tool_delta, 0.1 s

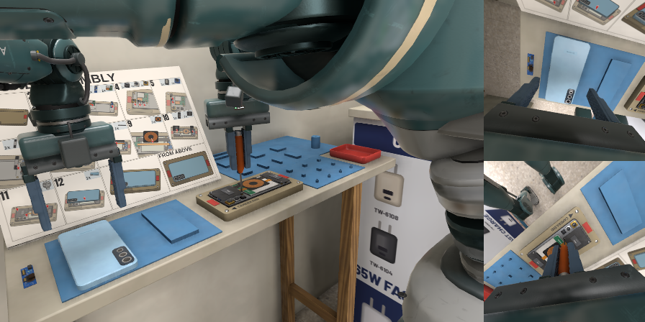R -15 187 562, 0 100 0, -97 0 -23, 15. L -244 196 414, 0 100 0, 80 0 61, 92. Base. Camera 271, -2 31 95, 100 6 0

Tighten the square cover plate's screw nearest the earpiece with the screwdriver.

R500499501500501508485 L500500500
